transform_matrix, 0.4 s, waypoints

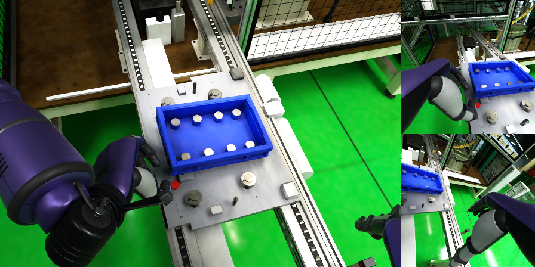R 597 -490 283, 0 0 -100, 100 0 0, 168, tips 26 -18 216, 37 182 218, 7 183 219, -22 184 213, -49 181 180. L 657 -49 96, 42 -32 -85, -61 -79 0, 20, tips 28 -47 202, 30 -112 196, 11 -76 128, -17 -71 114, -37 -69 103. Camera 382 -254 864, 48 20 -85, 48 -88 7
right matrix: -0.004 1.000 -0.001 0.597 1.000 0.004 0.000 -0.490 0.000 -0.001 -1.000 0.283; gripper: 0.168; thumb: 0.026 -0.018 0.216; index: 0.037 0.182 0.218; middle: 0.007 0.183 0.219; ring: -0.022 0.184 0.213; little: -0.049 0.181 0.180
left matrix: 0.672 -0.609 0.421 0.657 -0.517 -0.793 -0.322 -0.049 0.530 -0.001 -0.848 0.096; gripper: 0.020; thumb: 0.028 -0.047 0.202; index: 0.030 -0.112 0.196; middle: 0.011 -0.076 0.128; ring: -0.017 -0.071 0.114; little: -0.037 -0.069 0.103

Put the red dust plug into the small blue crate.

right matrix: -0.003 1.000 -0.001 0.596 1.000 0.003 0.000 -0.490 0.000 -0.001 -1.000 0.283
left matrix: 0.668 -0.617 0.417 0.657 -0.522 -0.787 -0.328 -0.057 0.531 0.002 -0.848 0.043; thumb: 0.029 -0.048 0.196; index: 0.029 -0.114 0.198; middle: 0.011 -0.076 0.130; ring: -0.017 -0.070 0.115; little: -0.036 -0.068 0.105
